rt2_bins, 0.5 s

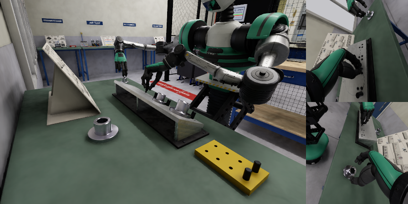R 405 -466 65, -1 0 -100, 32 95 0, 51, tips 15 14 124, 23 80 125, 7 80 125, -10 40 66, -21 39 60. L 439 -109 72, 43 0 -90, -38 91 -18, 6, tips 14 -35 125, 24 -54 126, 6 -58 125, -10 -42 59, -21 -41 54. Base. Camera 849 532 307, -52 -76 -38, -83 56 1

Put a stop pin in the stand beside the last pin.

0 128 128 128 128 128 128 120 128 128 128 128 128 128 128 128 128 128 128 128 128 128 128 132 128 120 128 128 128 255 128 128 128 128 128 128 128 128 128 128 128 128 128 128 128 128 128 128
